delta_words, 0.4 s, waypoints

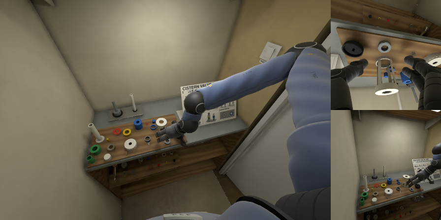R 13 635 434, -32 86 39, -89 -13 -44, 87, tips 0 -56 177, 15 54 178, -15 54 178. Camera 1544, 0 70 71, 100 0 0

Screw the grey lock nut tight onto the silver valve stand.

R right 0 tipaway 0 open 58t500466500i500528501m500534500
